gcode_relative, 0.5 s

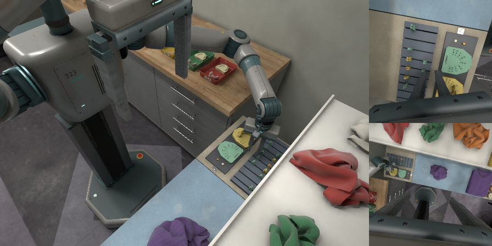R 521 -55 650, 0 0 -100, 0 -100 0, 128. L 634 367 69, 4 -1 -100, -97 -26 -4, 28. Base. Camera 750 -243 914, -41 48 -77, 76 65 0

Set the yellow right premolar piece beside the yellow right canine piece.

T2 G91 G1 X54.6 Y-30.6 Z-6.5 A1.0 B-1.9 C-12.4 S27.5
